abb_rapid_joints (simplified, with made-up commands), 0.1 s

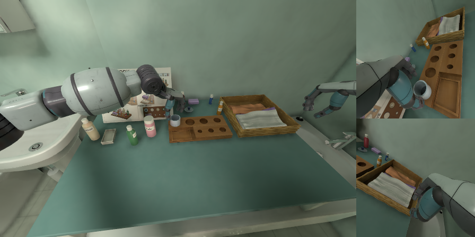R joints -19 80 60 107 81 -61 9, 616 -638 188, 5 0 -100, 100 0 5, 26, tips 22 35 153, 30 81 154, 6 82 155. L joints 113 34 -84 102 67 -58 26, 766 -43 102, 0 0 -100, -70 71 0, 73, tips 22 -11 153, 30 -104 155, 6 -104 155. Torso joints 370. Base. Head -6 41. Camera 239 -8 527, 75 -7 -66, -10 -100 0
T_ROB_R: MoveAbsJ [-18.5,80.0,60.0,106.9,80.7,-61.4,9.2], v10, fine, tool0;
T_ROB_R: g_MoveTo 26.4;
T_ROB_R: Set_thumb [21.6,34.6,152.9];
T_ROB_R: Set_index [29.7,81.0,154.3];
T_ROB_R: Set_middle [5.8,81.8,154.7];
T_ROB_L: MoveAbsJ [112.9,33.8,-84.2,101.7,67.4,-58.3,26.3], v10, fine, tool0;
T_ROB_L: g_MoveTo 72.8;
T_ROB_L: Set_thumb [21.6,-11.1,153.1];
T_ROB_L: Set_index [30.1,-104.2,154.9];
T_ROB_L: Set_middle [6.1,-104.4,154.7];
Set_torso [370.0];
Set_base [0.0,0.0,0.0];
Set_head [-5.7,41.4];

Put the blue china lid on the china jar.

T_ROB_R: g_MoveTo 26.8;
T_ROB_R: Set_thumb [21.3,33.9,153.3];
T_ROB_L: MoveAbsJ [113.5,33.8,-84.3,101.7,68.0,-58.5,26.3], v60, fine, tool0;
T_ROB_L: g_MoveTo 73.1;
T_ROB_L: Set_thumb [20.9,-10.6,153.1];
T_ROB_L: Set_index [30.0,-104.3,154.9];
T_ROB_L: Set_middle [6.1,-104.6,154.7];
Set_base [0.1,0.1,0.0];
